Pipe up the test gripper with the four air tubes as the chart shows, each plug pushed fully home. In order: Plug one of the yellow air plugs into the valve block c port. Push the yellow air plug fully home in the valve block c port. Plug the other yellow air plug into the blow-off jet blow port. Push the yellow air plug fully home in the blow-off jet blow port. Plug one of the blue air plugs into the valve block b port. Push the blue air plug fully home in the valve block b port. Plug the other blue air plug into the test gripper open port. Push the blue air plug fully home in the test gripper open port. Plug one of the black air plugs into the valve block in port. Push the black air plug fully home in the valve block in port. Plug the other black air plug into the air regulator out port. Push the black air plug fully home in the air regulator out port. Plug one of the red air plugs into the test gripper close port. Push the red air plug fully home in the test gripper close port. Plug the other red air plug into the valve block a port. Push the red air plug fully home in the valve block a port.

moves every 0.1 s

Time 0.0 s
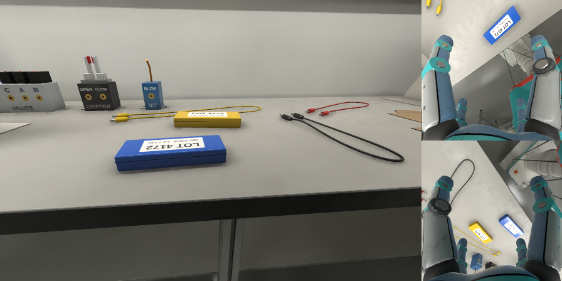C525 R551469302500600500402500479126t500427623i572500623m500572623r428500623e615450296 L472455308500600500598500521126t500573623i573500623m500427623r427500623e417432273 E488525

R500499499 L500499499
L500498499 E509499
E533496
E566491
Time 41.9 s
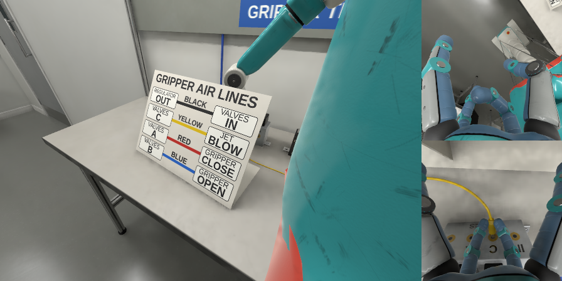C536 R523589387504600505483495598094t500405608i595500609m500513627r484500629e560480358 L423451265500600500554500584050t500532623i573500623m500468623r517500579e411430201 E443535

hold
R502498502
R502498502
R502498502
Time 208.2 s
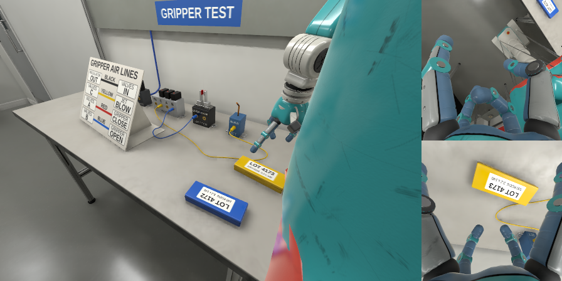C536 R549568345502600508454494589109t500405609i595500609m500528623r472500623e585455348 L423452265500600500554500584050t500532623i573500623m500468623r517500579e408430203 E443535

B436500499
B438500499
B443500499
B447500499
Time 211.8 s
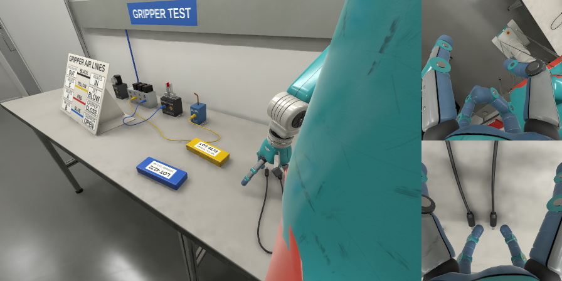C536 R545595343503599510453492588109t500405609i595500609m500528623r472500623e590486347 L423452265500600500554500584050t500532623i573500623m500468623r517500579e411430201 E443535

R499508500
R499508500
R499508499
R499504499
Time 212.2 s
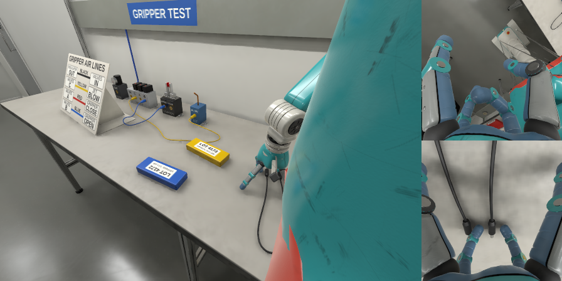C536 R545600342503599510453492588109t500405609i595500609m500528623r472500623e589490346 L423452265500600500554500584050t500532623i573500623m500468623r517500579e411430201 E443535

R500500500
hold
hold
Rm500493501r507500501
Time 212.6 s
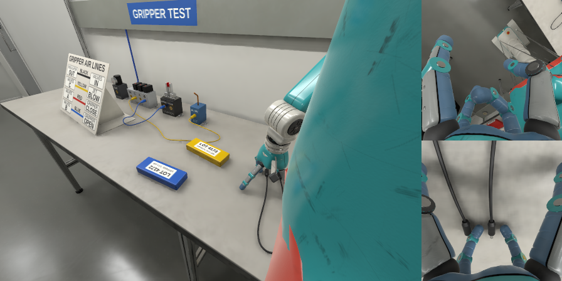C536 R545600343503599510453492588109t500405609i595500609m500528623r472500623e589491346 L423452265500600500554500584050t500532623i573500623m500468623r517500579e411430201 E443535

hold
Rm500492500r508500500
Rm500493499r506500499
Rm500494499r505500499
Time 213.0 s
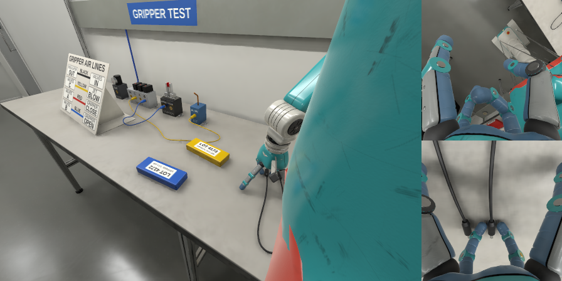C536 R545600343503599510453492588100t500405609i595500609m500520624r480500624e589491346 L423452265500600500554500584050t500532623i573500623m500468623r517500579e411430201 E443535

Rm500497499r503500499
Rm500499500r501500500
hold
Rm500501500
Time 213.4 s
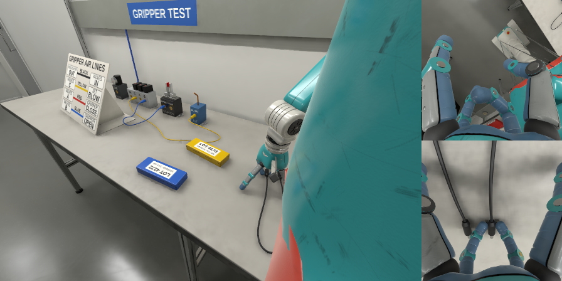C536 R545600343503599510453492588099t500405609i595500609m500518623r482500623e589491346 L423452265500600500554500584050t500532623i573500623m500468623r517500579e411430201 E443535

hold
hold
Rm500493500r507500500
Rm500493500
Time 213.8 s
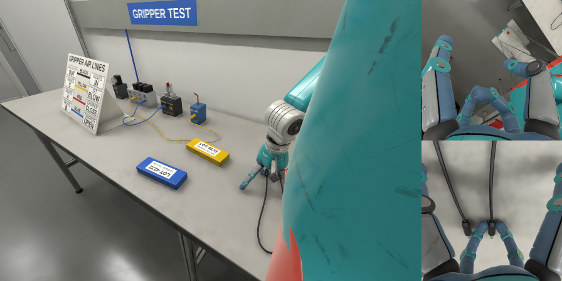C536 R545600343503599510453492588098t500405609i595500609m500517624r483500624e589491346 L423452265500600500554500584050t500532623i573500623m500468623r517500579e411430201 E443535

hold
Rm500492498r508500498
Rm500490497r510500497
Rm500489496r511500496
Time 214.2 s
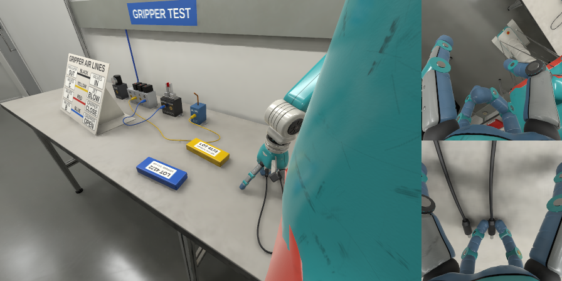C536 R545599343503599511453492588096t500405609i595500609m500515625r485500625e589491346 L423452265500600500554500584050t500532623i573500623m500468623r517500579e411430201 E443535

Rm500488495r513500495
Rm500487494r513500494
hold
hold
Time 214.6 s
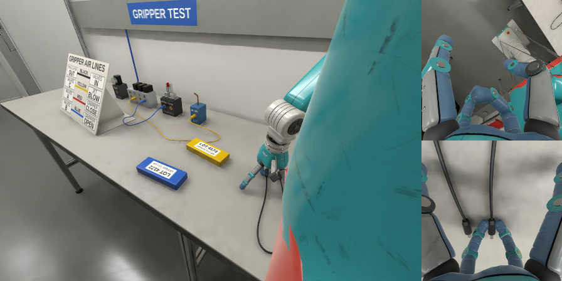C536 R545599343503599511453492588096t500405609i595500609m500515625r485500625e589491346 L423452265500600500554500584050t500532623i573500623m500468623r517500579e411430201 E443535

R500497499
R500494499
R501488500
R501483502
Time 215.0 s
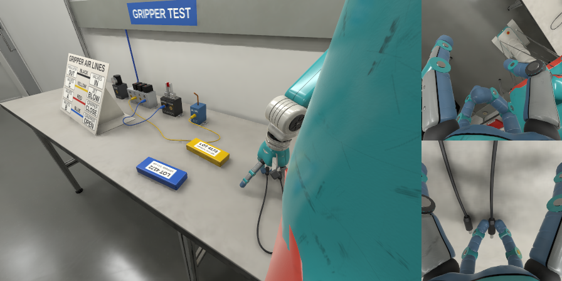C536 R545596343503599510453492588096t500405609i595500609m500515625r485500625e589489346 L423452265500600500554500584050t500532623i573500623m500468623r517500579e411430201 E443535

R502475504500501500500
R503469508501503499500
R506467512502503499500
R507467515502503500500
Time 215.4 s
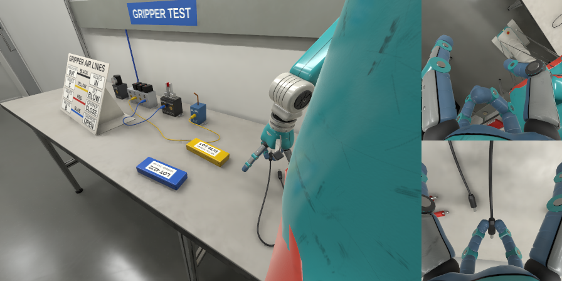C536 R546584347504599512456491589096t500405609i595500609m500515625r485500625e590477348 L423452265500600500554500584050t500532623i573500623m500468623r517500579e411430201 E443535

R508468517501503500500
R507467519501503499500
R508467520502503499500
R509468519502503500500
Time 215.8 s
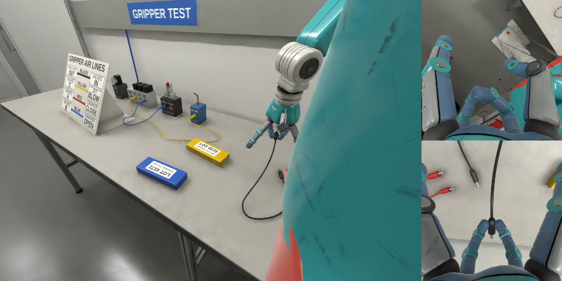C536 R550570356506599514460489591096t500405609i595500609m500515625r485500625e589460347 L423452265500600500554500584050t500532623i573500623m500468623r517500579e411430201 E443535

R509469518501504500500
R507468519501504499500
R505468520501504499500
R505468520501504499500
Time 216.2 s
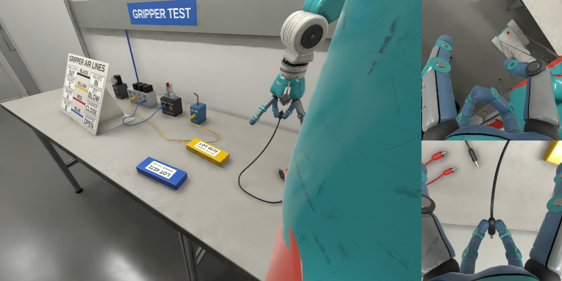C536 R552557364508599515465488593096t500405609i595500609m500515625r486500625e587445344 L423452265500600500554500584050t500532623i573500623m500468623r517500579e411430201 E443535

R505469520501504499500
R504468521502504499500
R504469522502504500500
R504470523501505500500
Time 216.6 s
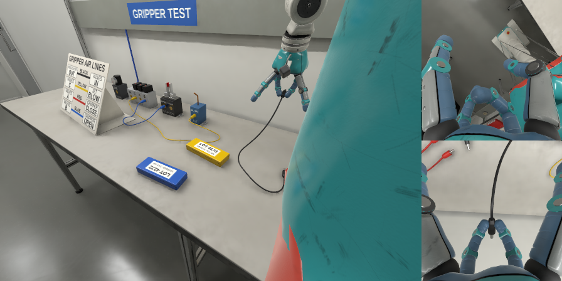C536 R554544374509598517471486595095t500405609i595500609m500515625r486500625e585434339 L423452265500600500554500584050t500532623i573500623m500468623r517500579e411430201 E443535

R503471523501505499500
R501472522501504499500
R501477517501503499500
R502484512501502500500
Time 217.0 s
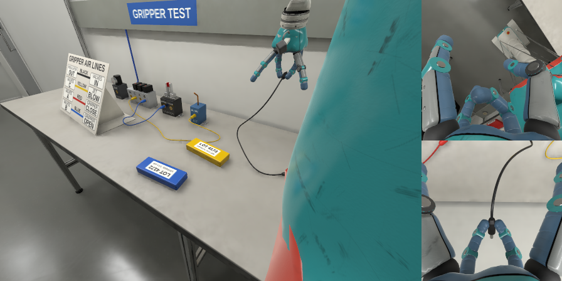C536 R555534382512598518476485596095t500405609i595500609m500515625r486500625e584430336 L423452265500600500554500584050t500532623i573500623m500468623r517500579e411430201 E443535

R502491506501501500500
hold
hold
hold
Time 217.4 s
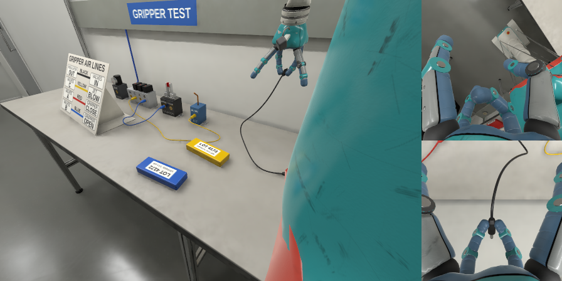C536 R555532383512598518477485596095t500405609i595500609m500515625r486500625e584429336 L423452265500600500554500584050t500532623i573500623m500468623r517500579e411430201 E443535

hold
hold
hold
hold
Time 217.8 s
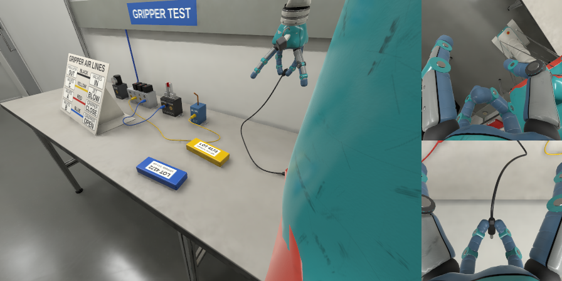C536 R555533383512598518477485596095t500405609i595500609m500515625r486500625e584429336 L423452265500600500554500584050t500532623i573500623m500468623r517500579e411430201 E443535

hold
hold
hold
hold
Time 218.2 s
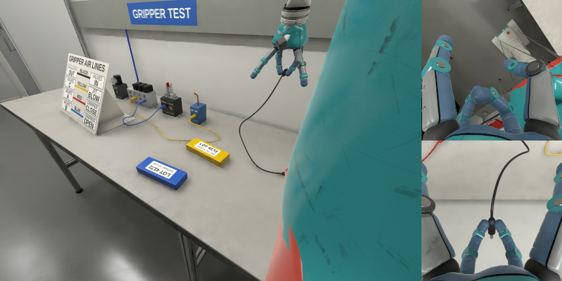C536 R555533383512598518477485596095t500405609i595500609m500515625r486500625e584429336 L423452265500600500554500584050t500532623i573500623m500468623r517500579e411430201 E443535

hold
B501500500
B504500500
R500498500 L500499500 B510500500
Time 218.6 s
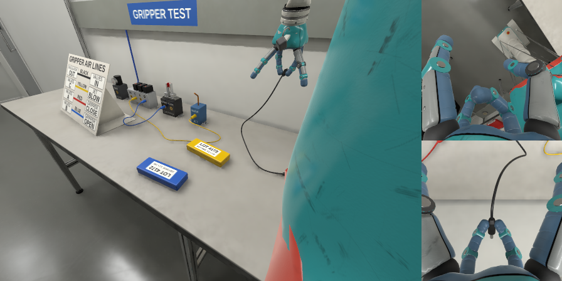C535 R555532383511598518477485596095t500405609i595500609m500515625r486500625e584429336 L423452265500600500554500584050t500532623i573500623m500468623r517500579e411430201 E443535

B516500500
B522500500
B528500500
B534500500
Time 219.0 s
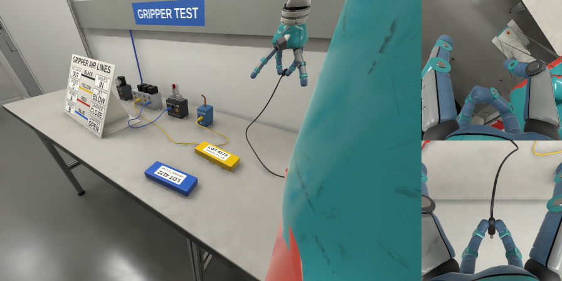C536 R555532383511598518477485596095t500405609i595500609m500515625r486500625e586429335 L423452265500600500554500584050t500532623i573500623m500468623r517500579e412430200 E443535

B540500499
B545500499
B549500499
B554500499
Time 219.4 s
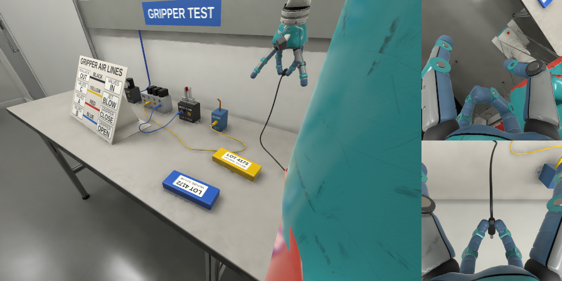C536 R555532383511598518477485596095t500405609i595500609m500515625r486500625e587429334 L423452265500600500554500584050t500532623i573500623m500468623r517500579e413430200 E443535

B559500498
B562500498
B565500498
B568500498
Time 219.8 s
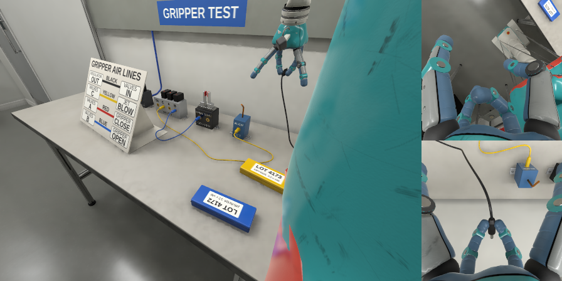C536 R555532383512598518477485596095t500405609i595500609m500515625r486500625e588429334 L423452265500600500554500584050t500532623i573500623m500468623r517500579e414430199 E443535

B570499498
B571499499
B573499501
B573500502
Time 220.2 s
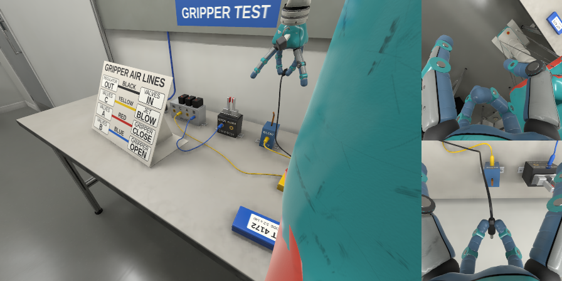C536 R555532383512598518477485596095t500405609i595500609m500515625r486500625e588429334 L423452265500600500554500584050t500532623i573500623m500468623r517500579e414430199 E443535

B573500502
B573500501
B573500501
B570500500
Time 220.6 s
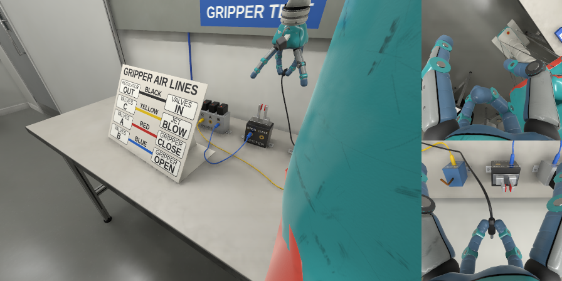C536 R555532383512598518477485596095t500405609i595500609m500515625r486500625e588429334 L423452265500600500554500584050t500532623i573500623m500468623r517500579e414430199 E443535

B569500500
B567500500
B563500499
B560500499
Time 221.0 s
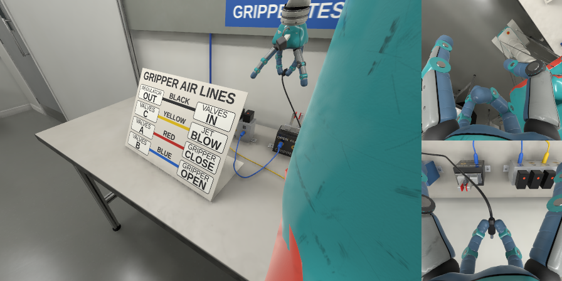C536 R555532383512598518477485596095t500405609i595500609m500514625r486500625e587429334 L423452265500600500554500584050t500532623i573500623m500468623r517500579e414430199 E443535

B556500499
B551500499
B547500498
B542500498
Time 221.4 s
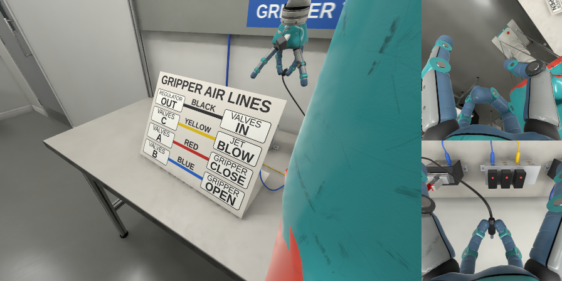C536 R555532383512598518477485596095t500405609i595500609m500514625r486500625e587429334 L423452265500600500554500584050t500532623i573500623m500468623r517500579e413430200 E443535

B536500499
B530500499
B525500500
B519500500
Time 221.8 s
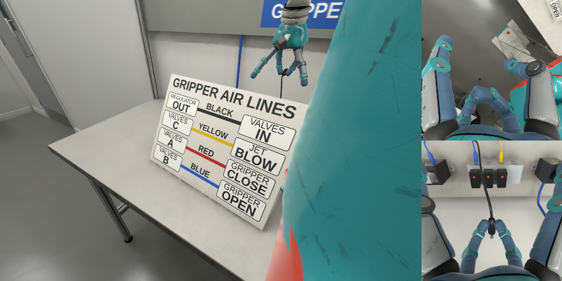C536 R555532383512598518477485596095t500405609i595500609m500514625r486500625e586429335 L423452265500600500555500584050t500532623i573500623m500468623r517500579e412430200 E443535

B513500500
B506500500
hold
hold
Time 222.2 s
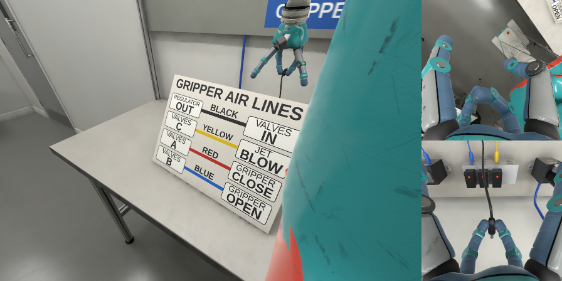C536 R555532383512598518477485596095t500405609i595500609m500514625r486500625e584429336 L423452265500600500554500584050t500532623i573500623m500468623r517500579e411430201 E443535

hold
hold
hold
hold
